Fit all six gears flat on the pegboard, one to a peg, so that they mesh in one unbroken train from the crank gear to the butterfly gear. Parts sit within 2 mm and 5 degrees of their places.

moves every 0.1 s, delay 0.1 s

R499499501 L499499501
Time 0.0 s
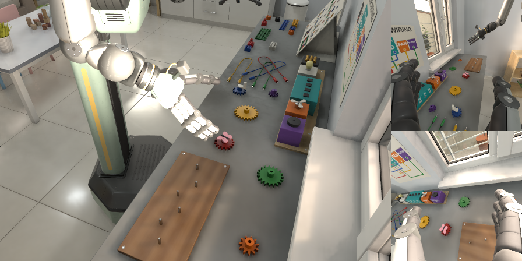C540 R509600396587549505486534407126t500425645i523574647m500574647r477574647e436495415 L544591560499507400401513502126t500576645i523426647m500426647r477426647e476611653

Ri500503499r500503499
Ri500511495r500511495
Ri500517491r500517491
Ri500520489r500520489
Ri500514491r500514491
R499499500i500513490r500513490
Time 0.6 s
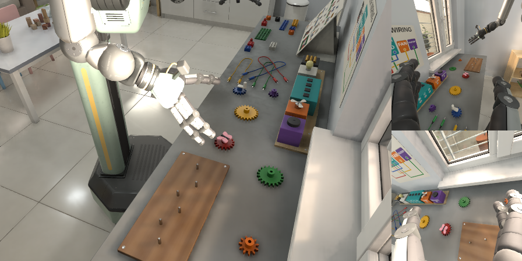C540 R509600396587549505486534407126t500425645i523595636m500574647r477595636e436495415 L544590560499507400401513502126t500576645i523426647m500426647r477426647e476611654

Ri500506495r500506495
Ri500509492r500509492
hold
R499497501i500504496r500504496 L499497500
R499490501i500503497r500503497e500491500 L499490500e501491500
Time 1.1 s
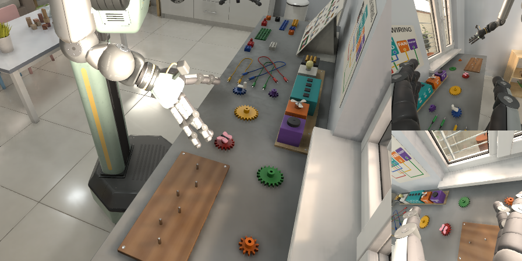C540 R509600396587549505486534407126t500424645i523601631m500574647r477601631e436495415 L544590560499507400401513502126t500576645i523426647m500426647r477426647e477611653

R499481500i500503497r500503497e500483500 L499482501e500482500
R498475500i500503498r500503498e500477501 L498476501e501478500
R498474501e500476503 L498474500e502478499
R499476501i500503497r500503497e500478501 L499476500e502479499
R500479501i500501499r500501499e501480499 L499479501e501479500
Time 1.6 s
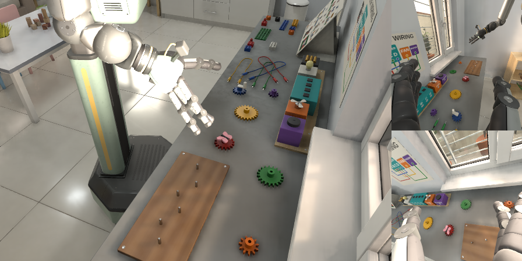C540 R509588396587549505486534407126t500424645i523602630m500574647r477602630e435483416 L544578560499507400401513502126t500576645i523426647m500426647r477426647e477600653

R499482500i500501499r500501499e501482497 L499482501e499479500
R499489500e501488494 L499489500e498484500
Re501495496
hold
L499499501
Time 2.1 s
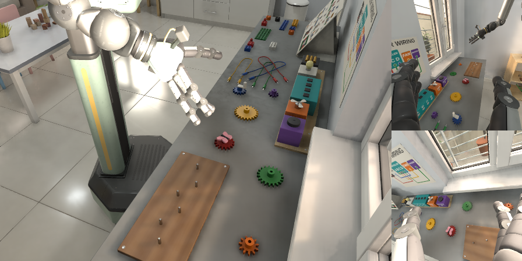C540 R509583396587550505486534407126t500424645i523603629m500574647r477603629e436478415 L544573560499507400401513502126t500576645i523426647m500426647r477426647e476593653

hold
R498498501
Re494500500
Re481502499
Re471504499
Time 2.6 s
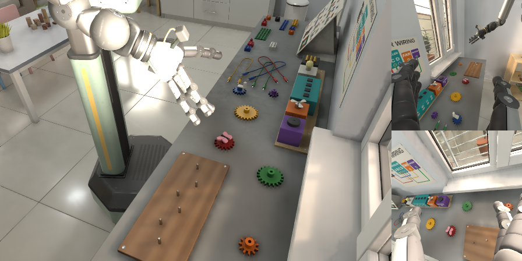C540 R509583396587549505486534407126t500424645i523603629m500574647r477603629e432478415 L544573560499507400401513502126t500576645i523426647m500426647r477426647e476593653

Re469506499
R499499501e468508500
Re469509500
Re470511500
Re470512499
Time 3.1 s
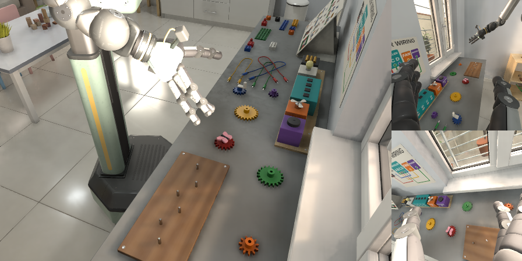C540 R509583396587549505486534407126t500424645i523603629m500574647r477603629e418481415 L544573560499507400401513502126t500576645i523426647m500426647r477426647e476593653

R499499501e470514500
Re473516500
Re474517500
Re475519500
Re475520500
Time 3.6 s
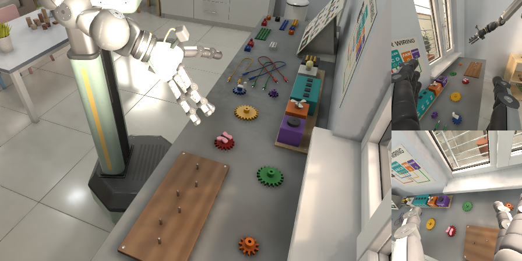C540 R509583396587549505486534407126t500424645i523603629m500574647r477603629e399492415 L544573560499507400401513502126t500576645i523426647m500426647r477426647e476593653

Re476522500
R499499500e478523500
R500500501t500501500m500499500e481523499
R502503508504504502500t500505500m500495500e491515498
R505508515508508504500t500508500m500492500
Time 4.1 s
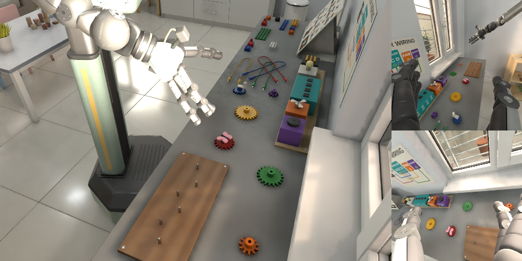C540 R509583396587549504485534407126t500425645i523603629m500573647r477603629e389502415 L544573560499507400401513502126t500576645i523426647m500426647r477426647e476593653

R508512521511510505500t500510500m500490500
R510514523513510506500t500510500m500490500
R510515524513510506500t500509500m500489500
R509516525514509507500t500508499m500489499
R510516526514507508500t500506499m500489499
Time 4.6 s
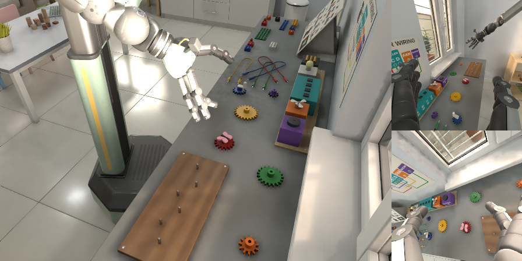C540 R515591408582558501464552422102t500438646i523603629m500558647r477603629e393504410 L544573560499507400401513502126t500576645i523426647m500426647r477426647e476593653

R511517527514506509500t500506500m500489500
R512519529514504510500t500507500m500489500
R513520530514502511500t500508500m500489500
R514521532513500512500t500509500m500488500
R515522534512497513500t500509500m500488500
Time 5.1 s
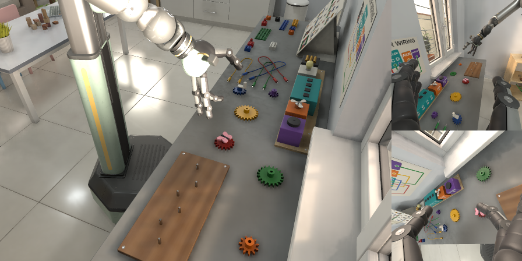C540 R522604425568572514447562442074t500448645i523603629m500540646r477603629e411511398 L544573560499507400401513502126t500576645i523426647m500426647r477426647e476593653

R516524536510494513500t500509500m500495500
R517525538507491513500t500509500m500495500
R517525539503488512500t500509500
R517525539500486511500t500509500
R516525538496485509500t500501500m500499500
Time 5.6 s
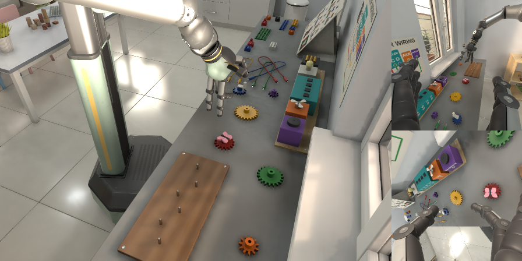C540 R531617444548582532443556440056t500459645i523603629m500532647r477603629e431528389 L544573560499507400401513502126t500576645i523426647m500426647r477426647e476593653

R515523536492485506500t500507499i500498502m500487498r500498502
R514521534490485504500t500501500i500500501m500499500r500500501
R512519531488486502500t500505499m500501500e551544517
R511518529487487500500t500503500
R510518528486487498500t500503500
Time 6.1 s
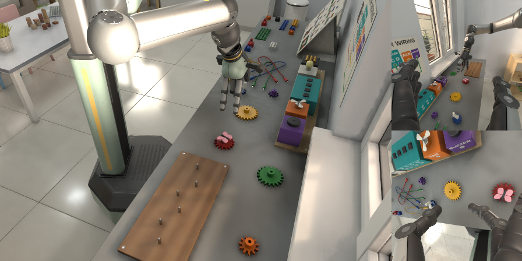C540 R540630463531591527460538417047t500465645i523602630m500530646r477602630e464562395 L544573560499507400401513502126t500576645i523426647m500426647r477426647e476593654

R509520526486488497500i500501499r500501499e541523524
R509522525486489496500e539516524
R508522524486490495500e537510524
R507522523486491493500e534505524
R507522521485491492500e532507526
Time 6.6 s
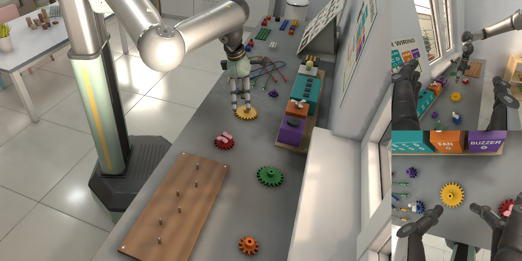C540 R545643477535593509481516403047t500466645i523601630m500531646r477601630e484570407 L544573560499507400401513502126t500576645i523426647m500426647r477426647e476593654

R506522520486492492500e530507528
R505524517488494493500i500502498r500502498e523511525
R504525512491495494500e513513520
R501522506495497497500
R499516502
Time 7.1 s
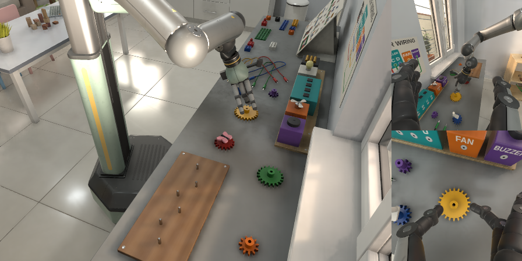C540 R549656484544590495493498400047t500467645i523601631m500531646r477601631e494575418 L544573560499507400401513502126t500576645i523426647m500426647r477426647e476593654

R498509500
hold
R499499499
hold
hold
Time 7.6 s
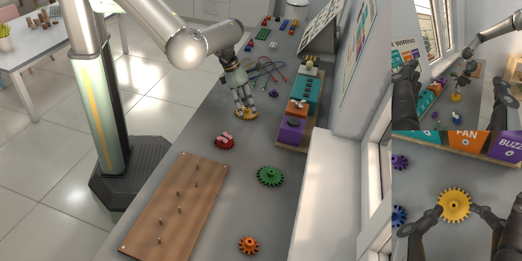C540 R548658484544590495493498400047t500467645i523601631m500531646r477601631e493576418 L544573560499507400401513502126t500576645i523426647m500426647r477426647e476593654

hold
hold
R498498500
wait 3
R500506501t500503500i500502498m500497500r500502498
R501513503t500505500m500496500
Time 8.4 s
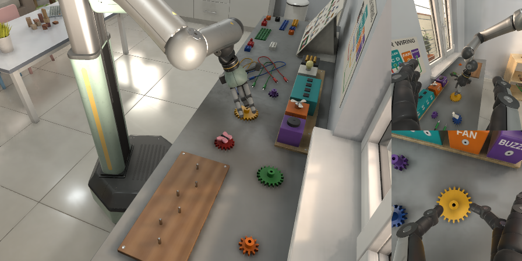C540 R548658484544590495493498400047t500467645i523601631m500531646r477601631e493576418 L544573560499507400401513502126t500576645i523426647m500426647r477426647e476593654

R501519503m500496500
R501521502t500505500i500502498m500496500r500502498
R499517501t500505500m500496500
R499511500t500505500m500496500
R499505500t500505500m500496500
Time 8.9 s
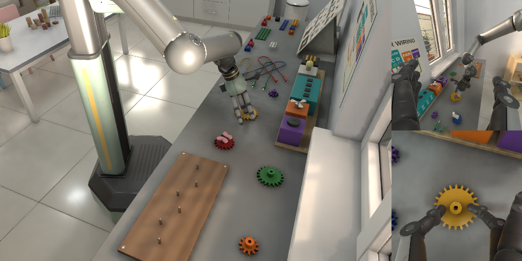C540 R549669485544590495493498400033t500473645i523600632m500525646r477600632e492580420 L544573560499507400401513502126t500576645i523426647m500426647r477426647e476593654

Rt500505500m500496500
Rt500505500m500496500
Rt500505500m500496500
Rt500505500m500496500
Rt500505500m500496500
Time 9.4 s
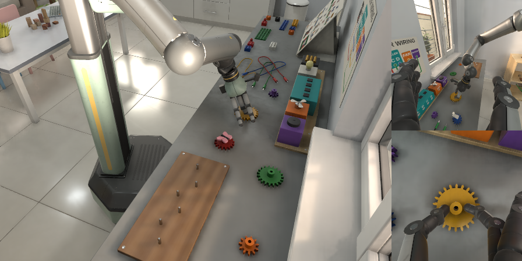C540 R549669486544590495493498400022t500480645i523600632m500519646r477600632e492581420 L544573560499507400401513502126t500576645i523426647m500426647r477426647e476593654

Rt500505500m500496500
Rt500501500m500500501
Rt500504498i500502498m500493497r500502498
Rt500509496i500499501m500485494r500499501
R499498499t500510496i500495504m500483493r500495504
R499490500t500506498i500493506m500491497r500493506
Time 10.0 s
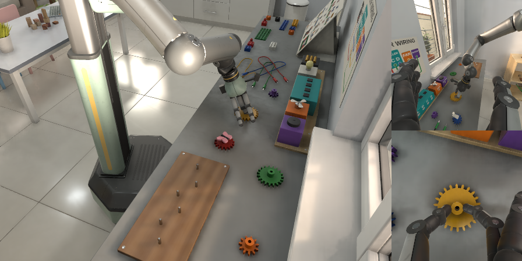C540 R549669485544590495493498400016t500483644i523598633m500517646r477598633e492580420 L544573560499507400401513502126t500576645i523426647m500426647r477426647e476593654

R499480498500501500500t500504499i500493505m500493498r500493505
R497470490500504500500i500495504r500495504
R493464479500506500500t500505498i500497502m500492497r500497502
R488470466500508500500
R485479456500509500500t500507497i500500499m500490496r500500499
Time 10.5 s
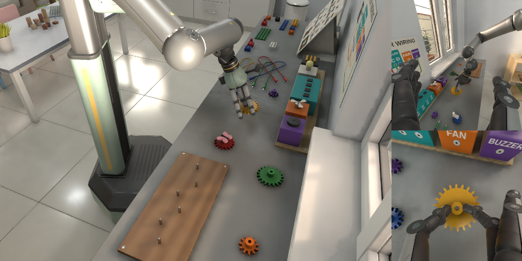C540 R546654477544590492485498401017t500482645i523589640m500517646r477589640e490574414 L544573560499507400401513502126t500576645i523426647m500426647r477426647e476593654

R483487450500509500500t500508497m500488495
R483493450500509500500t500509497i500501499m500486495r500501499
R482497450500509500500t500510496m500484494
R482498450500509500500t500511496m500482493
R481499450499509500500t500507498m500488496
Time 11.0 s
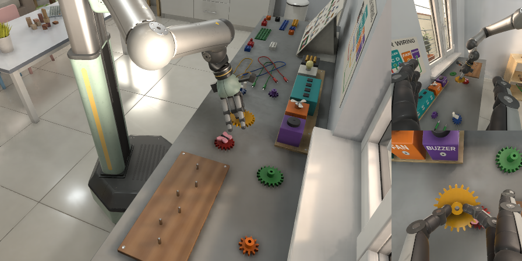C540 R537651449542590485468499405016t500483644i523584643m500516646r477584643e471564398 L544573560499507400401513502126t500576645i523426647m500426647r477426647e476593654

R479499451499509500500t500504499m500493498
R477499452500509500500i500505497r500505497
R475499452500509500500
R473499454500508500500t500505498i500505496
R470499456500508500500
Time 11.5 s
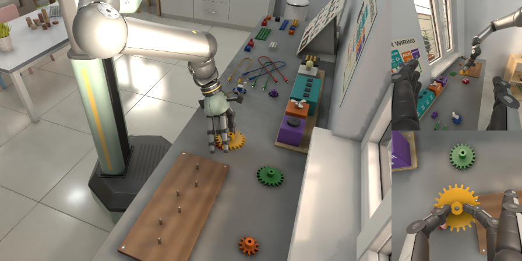C540 R524651423538590477453498412017t500482645i523588641m500517646r477588641e449551390 L544573560499507400401513502126t500576645i523426647m500426647r477426647e476593654

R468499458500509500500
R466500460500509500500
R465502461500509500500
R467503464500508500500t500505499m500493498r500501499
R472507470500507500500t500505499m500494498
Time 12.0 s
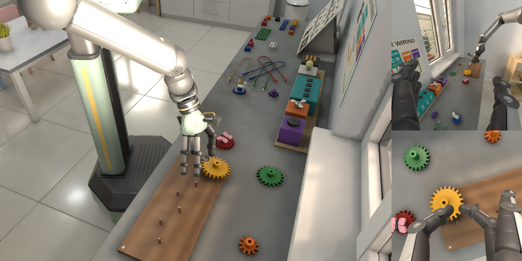C540 R507651403534590472440498420006t500486643i523585643m500510644r477589640e435539388 L544573560499507400401513502126t500576645i523426647m500426647r477426647e476593654

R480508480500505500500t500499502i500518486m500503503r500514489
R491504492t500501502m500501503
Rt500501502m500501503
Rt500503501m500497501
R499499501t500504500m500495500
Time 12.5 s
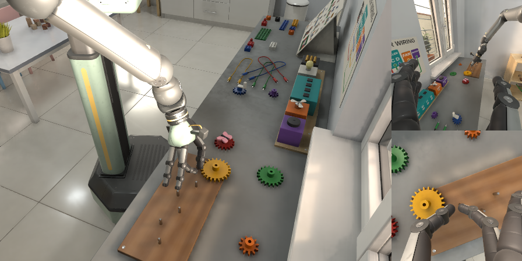C540 R501654395533590470436498424002t500489645i523598633m500509647r477602630e430534389 L544573560499507400401513502126t500576645i523426647m500426647r477426647e476593653

R500499502t500497500i500504496m500503500
R503499505t500493500m500508500
R507499508t500489500m500512500
R510499511500501500500t500487500m500513500
R512499513t500487500m500513500
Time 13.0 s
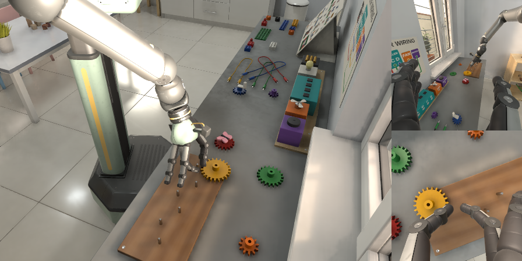C540 R504654398532590470435498424018t500482645i523598634m500517647r477603629e432537388 L544573560499507400401513502126t500576645i523426647m500426647r477426647e476593653

R514499515500502500500t500487500m500513500
R515500517500503500500i500504496m500509500
R514501515500503500500
R512501513500503500500
R509501511
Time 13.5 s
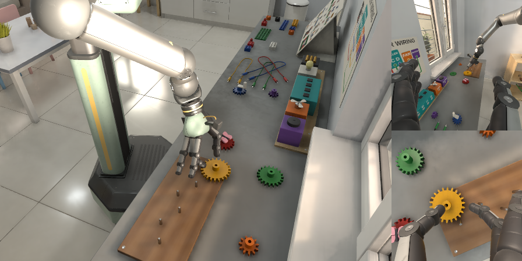C540 R512654406531590469432498427043t500469645i523597634m500530647r477603629e441545388 L544573560499507400401513502126t500576645i523426647m500426647r477426647e476593653

R506502509500502500500i500504497
R505503506
R503503504
R501501502i500504496
hold
